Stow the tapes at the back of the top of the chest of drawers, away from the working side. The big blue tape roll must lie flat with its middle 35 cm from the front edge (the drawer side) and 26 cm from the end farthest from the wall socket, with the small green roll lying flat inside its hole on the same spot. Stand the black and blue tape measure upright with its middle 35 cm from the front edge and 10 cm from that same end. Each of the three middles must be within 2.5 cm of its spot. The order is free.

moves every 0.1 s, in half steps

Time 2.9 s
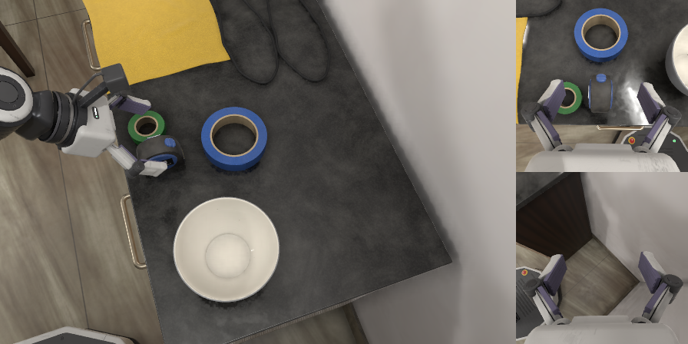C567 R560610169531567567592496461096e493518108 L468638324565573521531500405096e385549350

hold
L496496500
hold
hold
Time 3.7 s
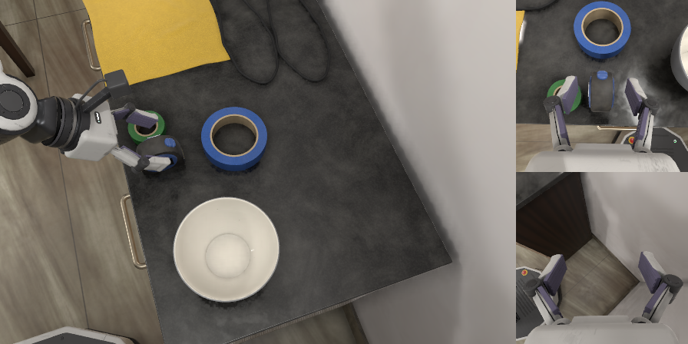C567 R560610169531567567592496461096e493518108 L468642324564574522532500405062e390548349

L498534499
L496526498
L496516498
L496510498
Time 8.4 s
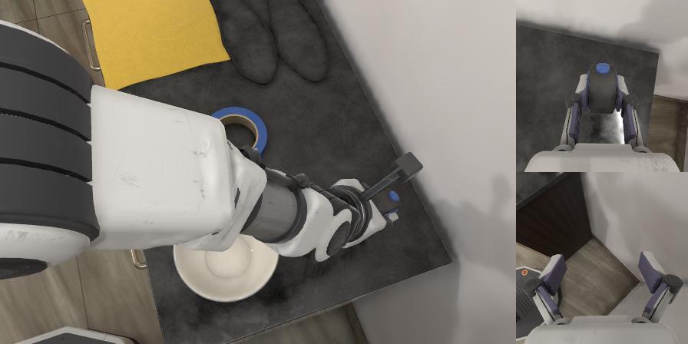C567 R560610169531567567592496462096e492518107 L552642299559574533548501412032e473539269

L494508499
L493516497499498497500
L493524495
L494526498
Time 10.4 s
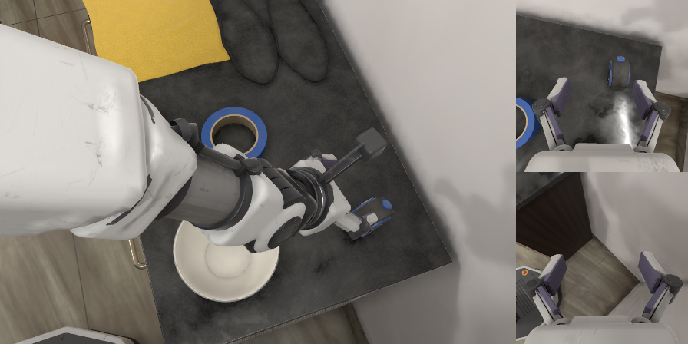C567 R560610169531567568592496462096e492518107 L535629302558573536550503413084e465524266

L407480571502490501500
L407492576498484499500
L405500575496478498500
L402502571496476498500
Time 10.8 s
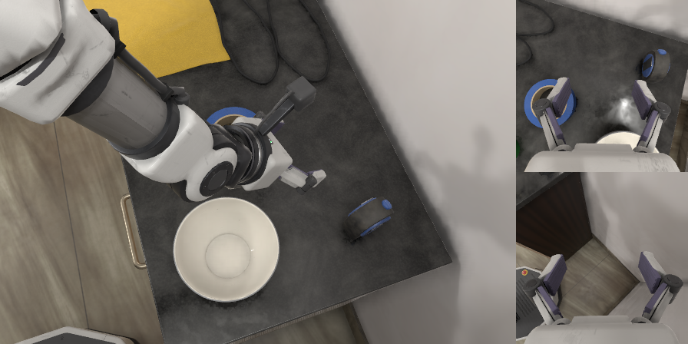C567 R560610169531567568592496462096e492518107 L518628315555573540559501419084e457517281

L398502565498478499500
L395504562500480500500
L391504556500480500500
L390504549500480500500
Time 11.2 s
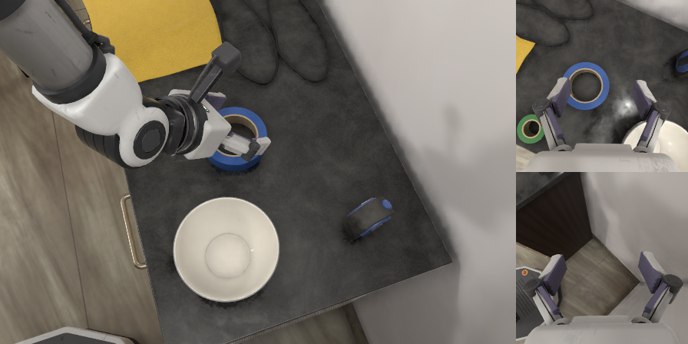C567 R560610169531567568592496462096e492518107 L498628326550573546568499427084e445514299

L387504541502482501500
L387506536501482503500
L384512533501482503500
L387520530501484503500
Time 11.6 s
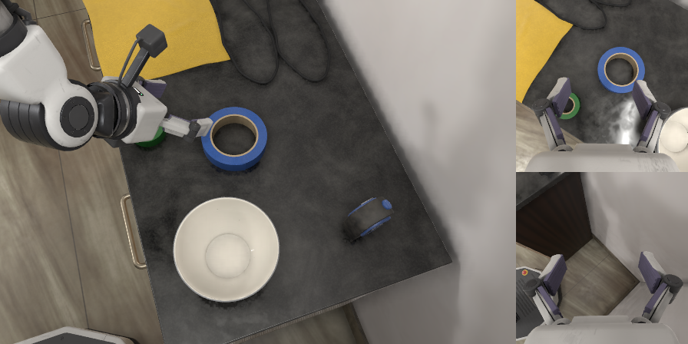C567 R560610169531567568592496462096e492518107 L479629332546573550575499433084e428516320

L396534530502486501500
L408548526502488501500
L432558521502490501500
L452558515501492503500
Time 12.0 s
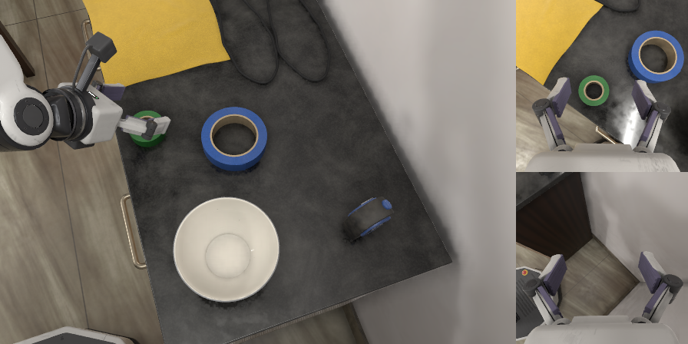C567 R560610169531567567592496462096e493519107 L461639337542573554580499439084e410532339

L472548510
L483534504
L490518502
L494506499500498500500
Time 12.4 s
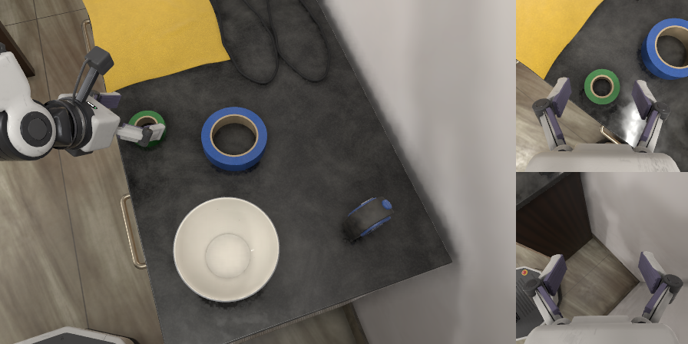C567 R560610169531567567592496462096e493518107 L458645338540574555581500441084e411539343

hold
L498498499
hold
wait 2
L501498498
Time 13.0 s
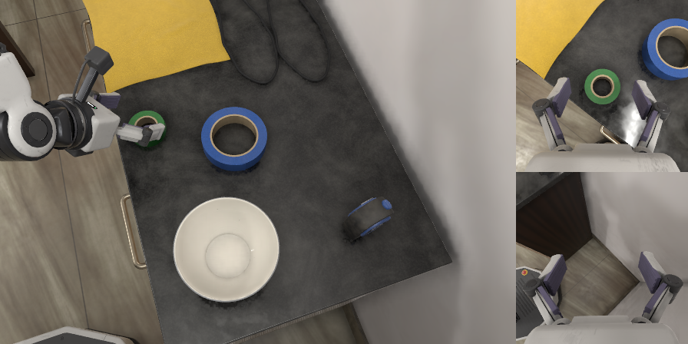C567 R560610169531567567592496462096e493518107 L458645338540574555581500441084e412539342

L502498496
hold
hold
hold
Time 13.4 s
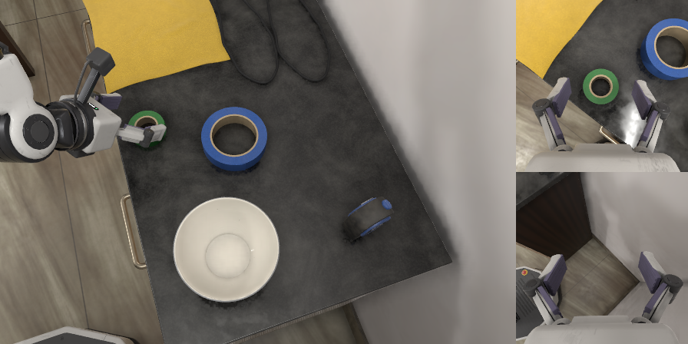C567 R560610169531567567592496461096e493518107 L459645337540574555581500441084e413538342

L500514504
L503532508501502498500
L505542509
L503538508
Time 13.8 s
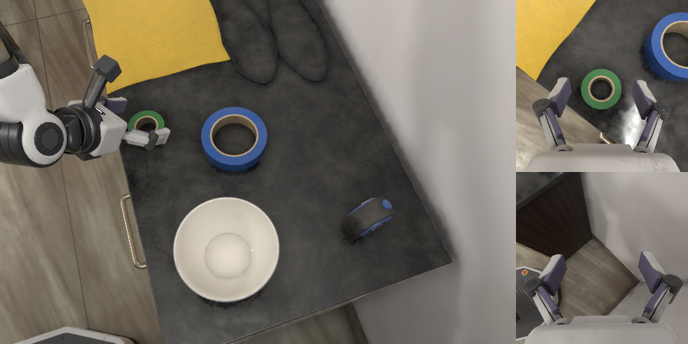C567 R560610169531567567592496461096e493518107 L460651339541573555580500441084e418542341

L500530504
L499522502
L498512499
L498506499
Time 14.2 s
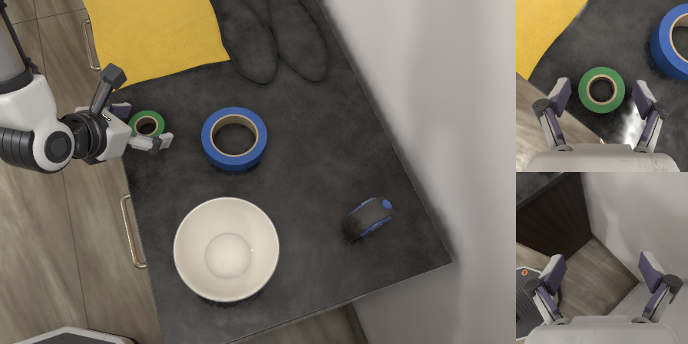C567 R560610169531567567592496461096e492518107 L460655339541573555580500441084e423545340

hold
hold
hold
L498498499502500501460
L498498499502500501460
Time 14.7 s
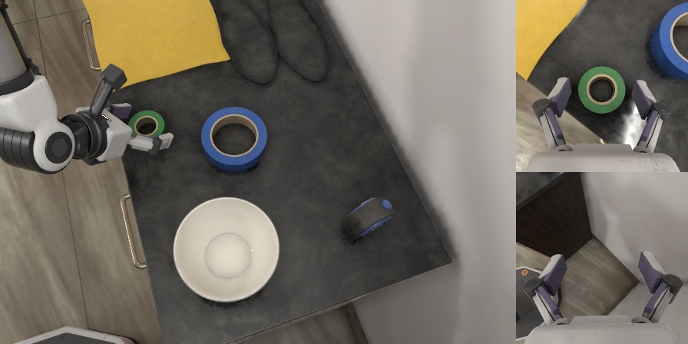C567 R560610169531567567592496461096e492518107 L460656339541573555580500441081e424545340

L498498499500500500460
L498498499500500500460
L497498501500500500490
L497500501500500500490
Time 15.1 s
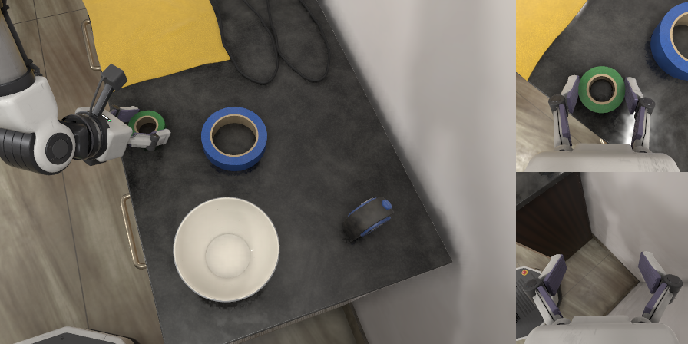C567 R560610169531567567592496462096e493518107 L460656339540573555580500440061e424545340

L500492500500500500490
L501480498
L512466498
L531456498
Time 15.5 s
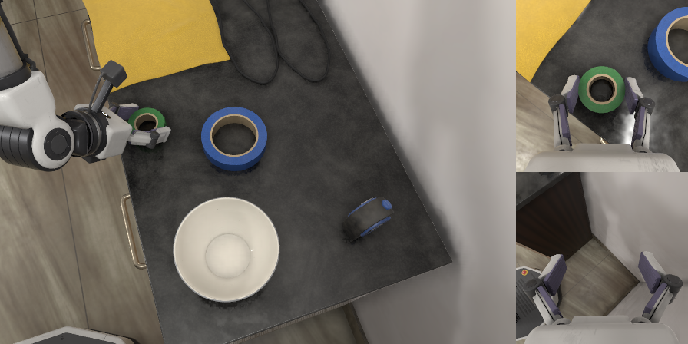C567 R560610169531567567592496462096e493518107 L461653339540573555580500440061e422542340

L558458496500502500500
L583466494500506500500
L601476493500508500500
L608484492500512500500
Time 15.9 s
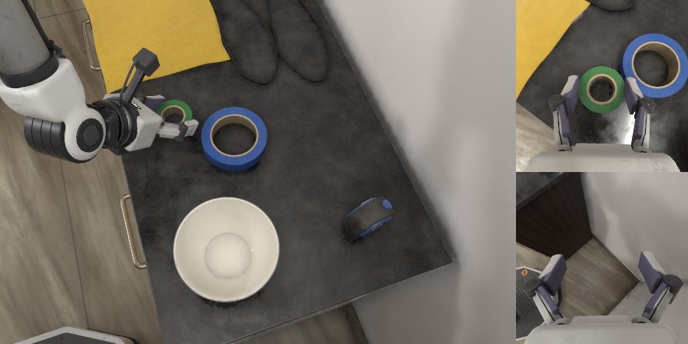C567 R560610169531567567592496461096e493518107 L476646339542573554579501438061e435532327

L610492492498514499500
L608496492499514497500
L610498492499514497500
L610500492500516500500
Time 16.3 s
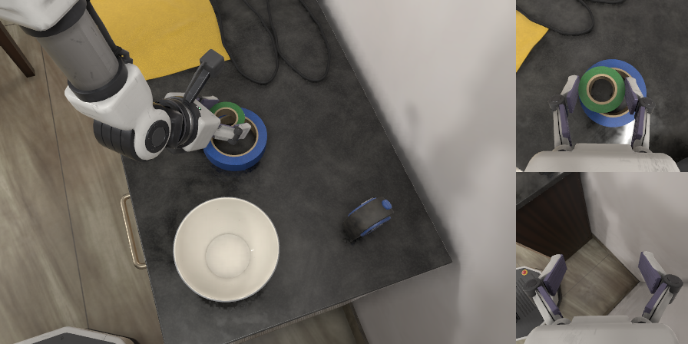C567 R560610169531567567592496461096e492518107 L497646338546573550573501432061e450530312

L612500493500516500500
L609502494499514497500
L606502495499514497500
L602504496499512497500
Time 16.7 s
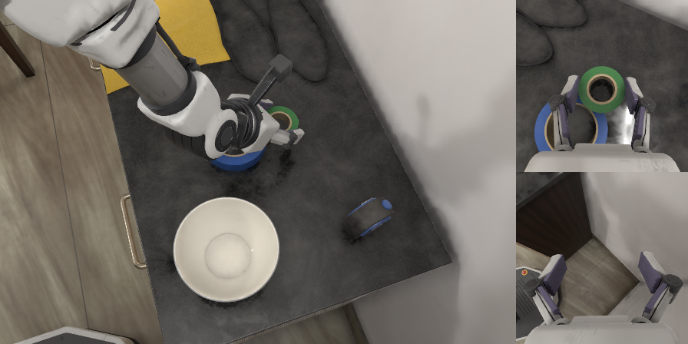C567 R560610169531567567592496461096e492518107 L519646337550573546567501426061e459535303

L591504495500510500500
L578504496501508498500
L559506499
L539508499
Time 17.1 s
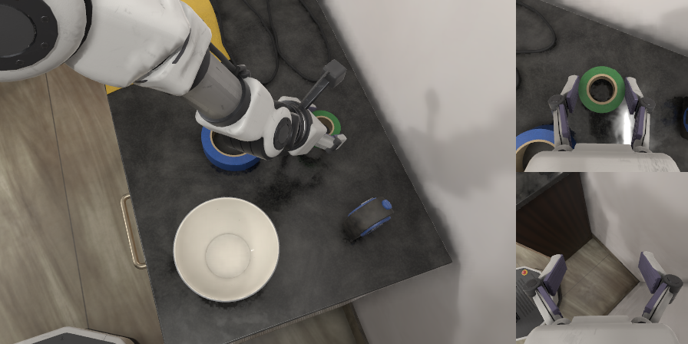C567 R560610169531567567592496461096e492518107 L534647336552573543563501422061e465542297

L523506503
L508504501
L499500502500502500500
hold
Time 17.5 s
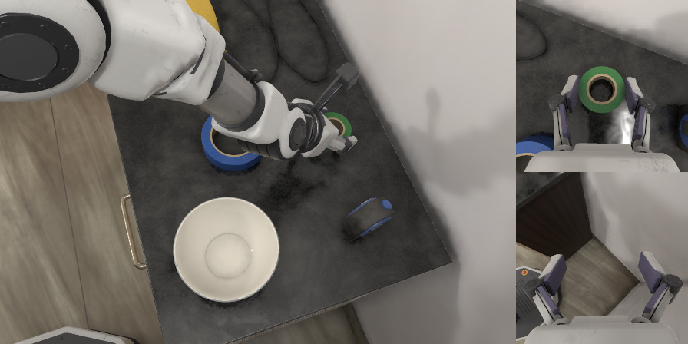C567 R560610169531567567592496461096e492518107 L539649336553573543563500422061e467544296

hold
hold
hold
L495500502
hold
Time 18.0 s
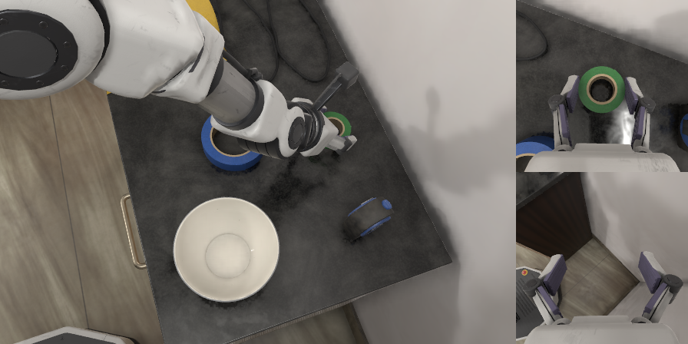C567 R560610169531567567592496462096e492518107 L539649336553573543562501422061e467544297

hold
hold
L496508500
L496518500498498499500
L496526500
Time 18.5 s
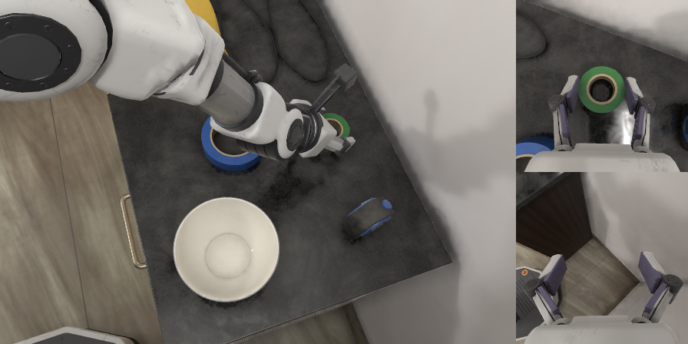C567 R560610169531567567592496462096e492518107 L539651336553573543562500422061e467546297

L497526501
L496522498
L496516498
hold
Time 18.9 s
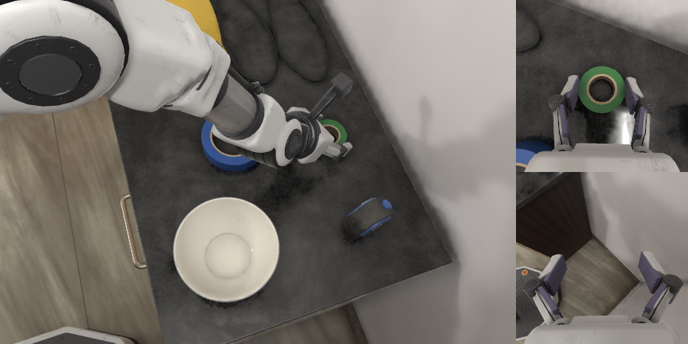C567 R560610169531567567592496462096e492518107 L539655336553573543563500422061e468549297

L497502501500500500521
hold
hold
hold
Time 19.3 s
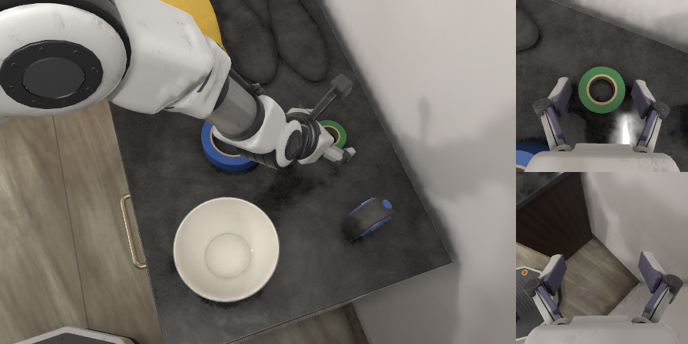C567 R560610169531567567592496462096e492518107 L539656336553573543563500422082e468550297

L496498500
L494486499
L490470498
L480450496
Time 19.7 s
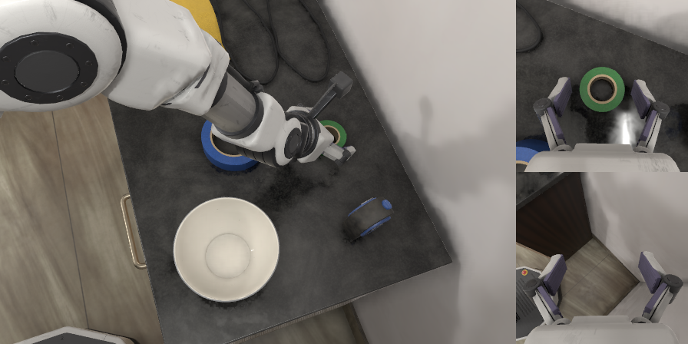C567 R560610169531567567592496462096e492518107 L538653336553573543563500422082e468547297

L467442497
L443440502501500498500
L420448509502500496460
L402464515503500497460
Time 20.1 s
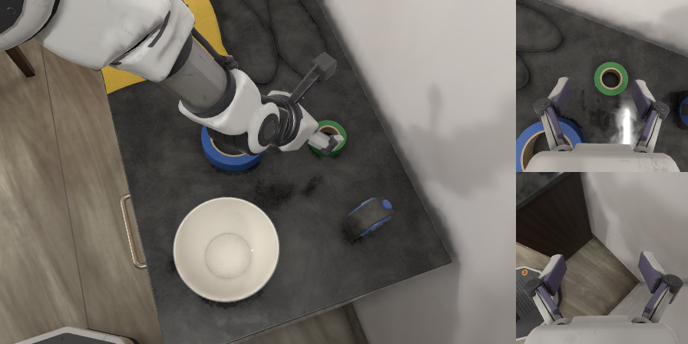C567 R560610169531567568592497462096e492518107 L529642336554572543563500422081e461535300

L394480518503500497460
L391492521503500497475
L391498521502498496500
L396502521502498496500
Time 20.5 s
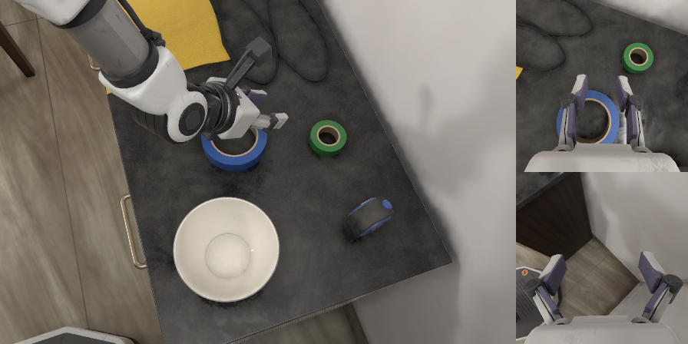C567 R560610169531567568592496462096e492518107 L511640338556570544562500422041e448528312

L403506517
L415506516503500499500
L432508512503500499500
L449510508
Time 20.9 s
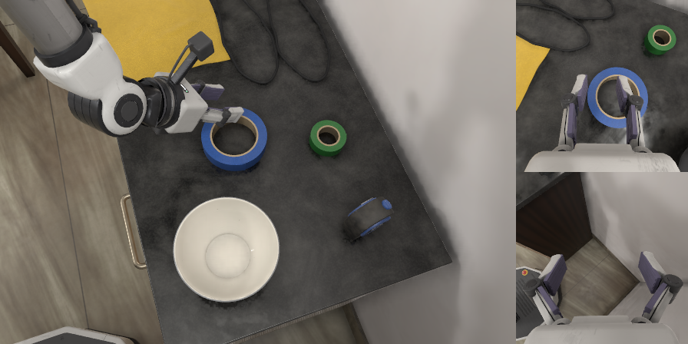C567 R560610169531567568592496462096e492518107 L494640341557569545562500422041e434530327

L465510505
L480508502
L491502501
hold
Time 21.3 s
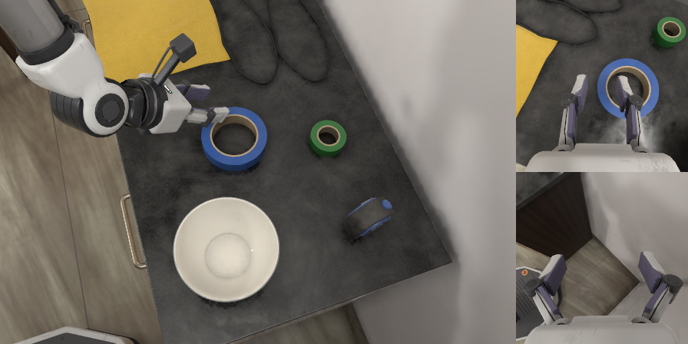C567 R560610169531567567592496462096e492518107 L488642342557568545562500422041e430532331

hold
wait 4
L500498500
hold
hold
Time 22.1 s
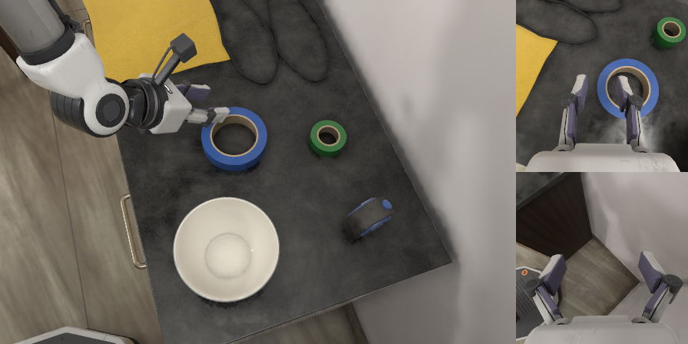C567 R560610169531567567592496462096e492518107 L488642342557568546563500422041e430532330

hold
L504514502
L509532504
L509538504
L505534504
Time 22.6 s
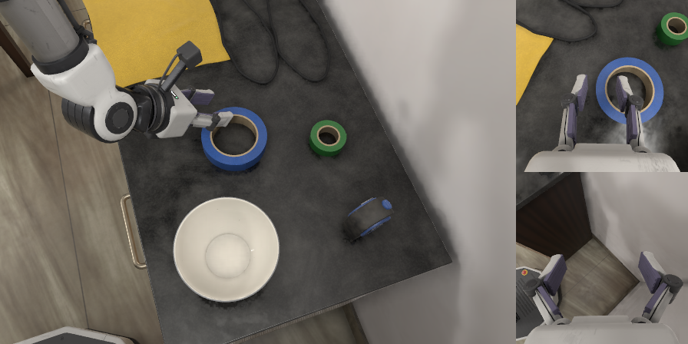C567 R560610169531567567592496461096e492518107 L489647343557568546563500422041e435536329

L501522503
L499514502
L500506500
L498504499
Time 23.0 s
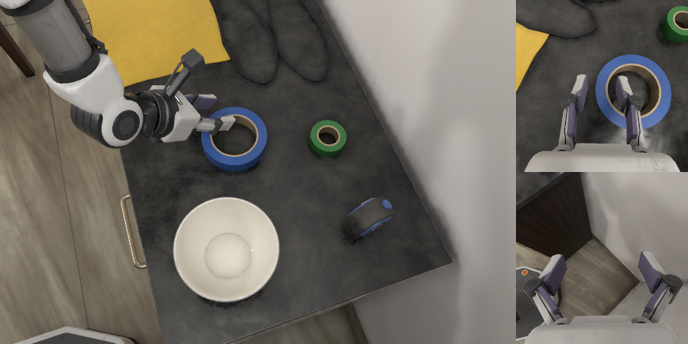C567 R560610169531567567592496462096e492518107 L490651343557568546563500422041e438538329

hold
hold
L498498499500500500460
hold
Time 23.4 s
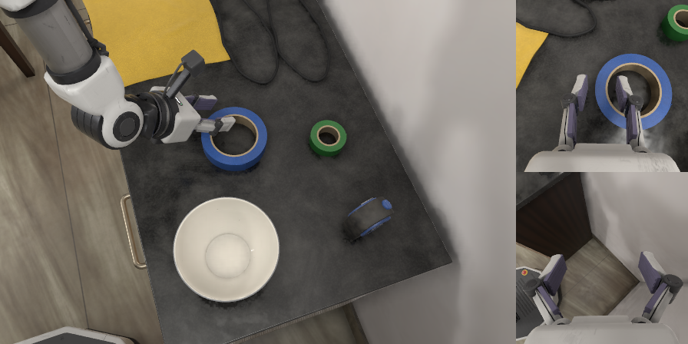C567 R560610169531567567592496461096e492518107 L490651343557568546563500422036e438539329

hold
hold
L497496501
L497486501
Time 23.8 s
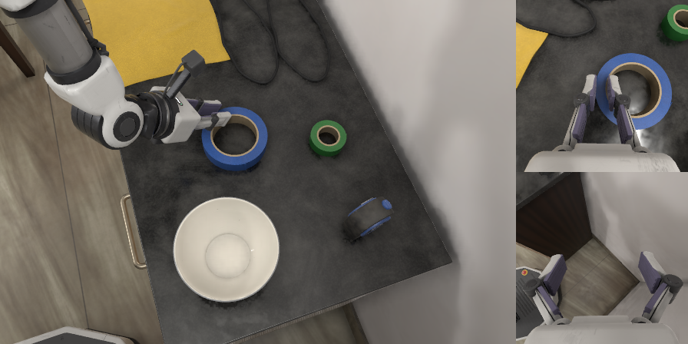C567 R560610169531567567592496462096e492518107 L490651343557568546563500422016e438539329

L502472501
L513458499
L529450499
L556454500
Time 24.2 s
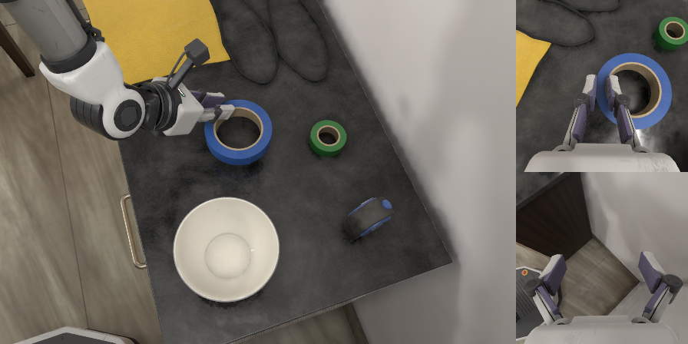C567 R560610169531567567592496462096e492518107 L492646343557569546563500422016e436533327

L581466500
L598482500
L604494501
L598500500
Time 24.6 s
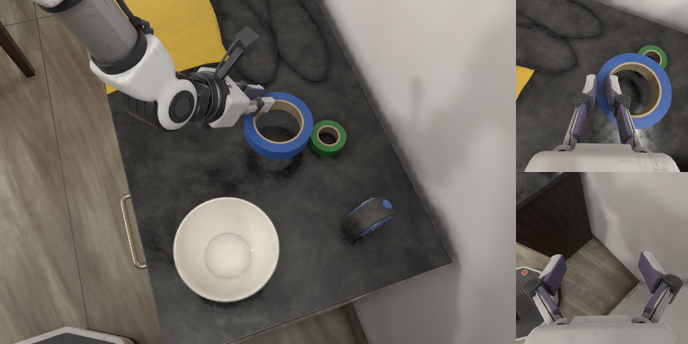C567 R560610169531567567592496461096e492518107 L508641344556569546563500422016e448531315

L589502501
L574504501
L561508500
L546510500
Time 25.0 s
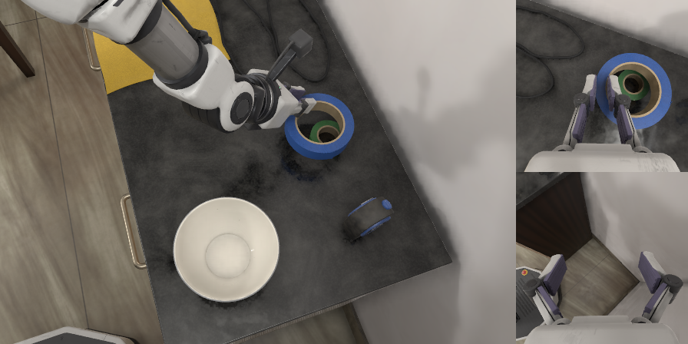C567 R560610169531567567592496461096e492518107 L525642344556569546563500422016e457536307

L530510500
L513506499
hold
L497498501
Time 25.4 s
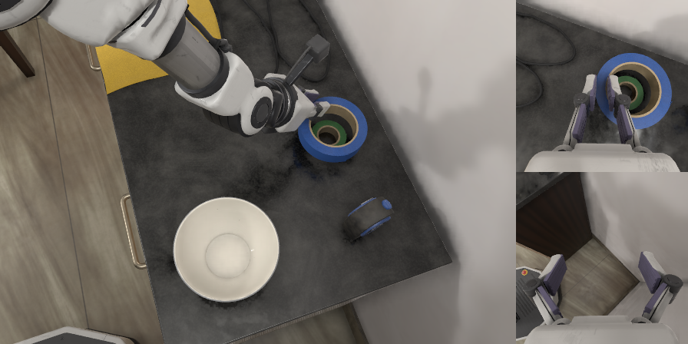C567 R560610169531567567592496461096e492518107 L531644344557569546563500422016e460539305

hold
L497498501
hold
L497500501
L496508500
L496520500
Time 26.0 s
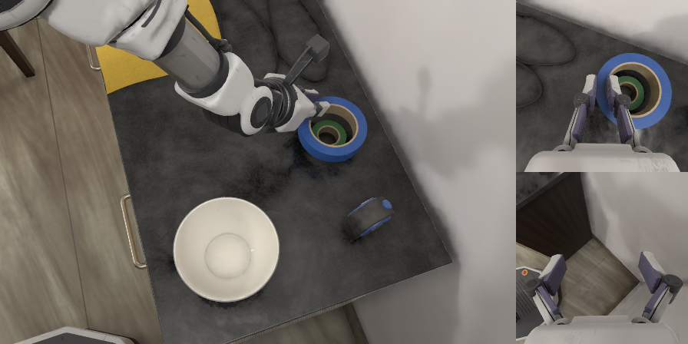C567 R560610169531567567592496462096e492518107 L531644344557569546563500422016e460540305

L496528500
L496528500
L496522500
L496514498
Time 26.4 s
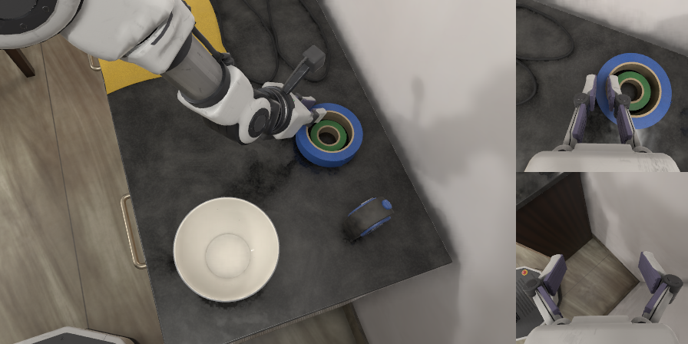C567 R560610169531567567592496462096e492518107 L530650345557569546563500422016e462544305

L498506499
L498502499500500500517
hold
hold
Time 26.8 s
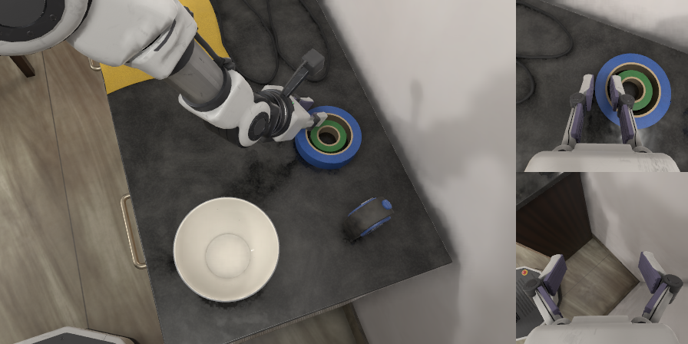C567 R560610169531567567592496462096e492518107 L531651344557569546563500422032e462545305

hold
L497496501
L497482501
L496464500500500500540
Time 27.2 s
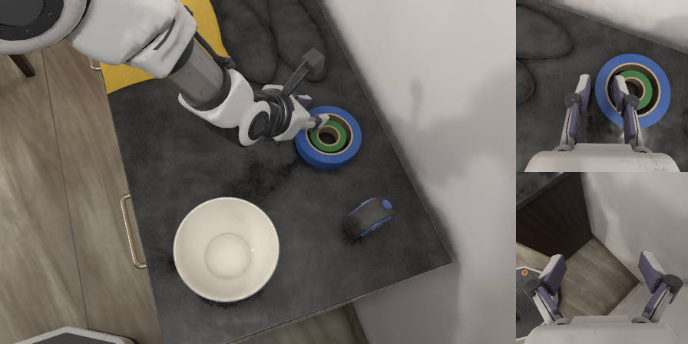C567 R560610169531567567592496462096e492518107 L531650344557569546563500422033e462544305

L486442496500500500540
L473426491500500500540
L452418486499500502540
L432420480496500505529
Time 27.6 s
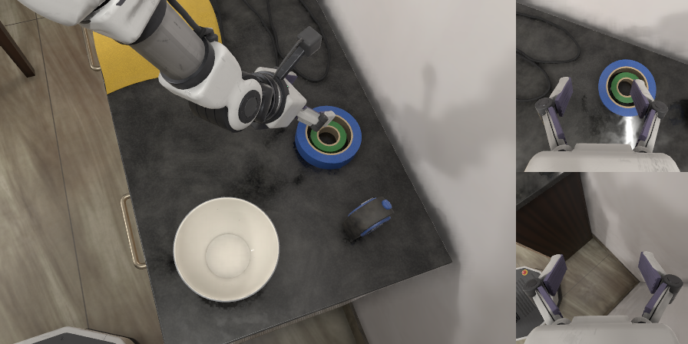C567 R560610169531567567592496462096e492518107 L527639343557568546562500422080e456532306

L423432476496500505500
L425448477496500505500
L437466480
L452476486498498504500
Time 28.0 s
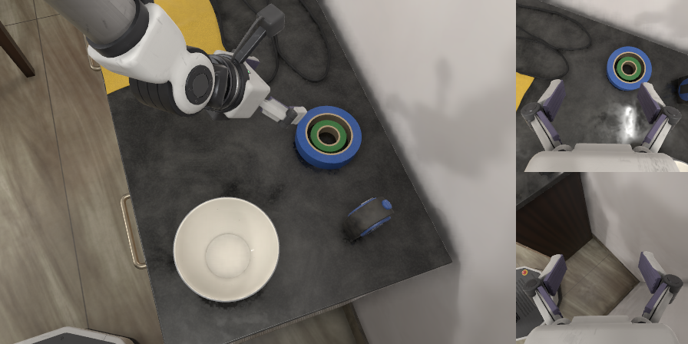C567 R560610169531567568592496462096e492518107 L512626338555571544562500422096e444519308

L473488493
L488496497499500502500
hold
hold
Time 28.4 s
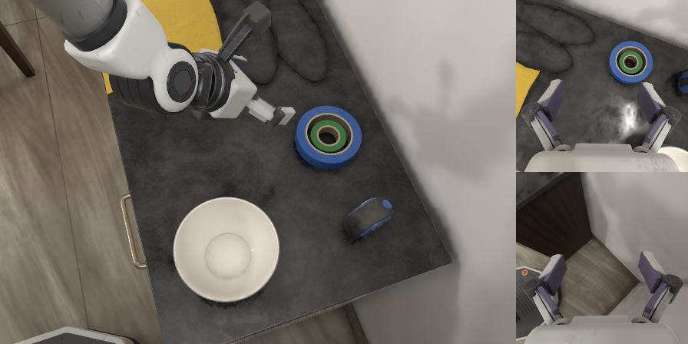C567 R560610169531567567592496462096e492518107 L509625337554572544562500422096e441517308

hold
hold
hold
hold
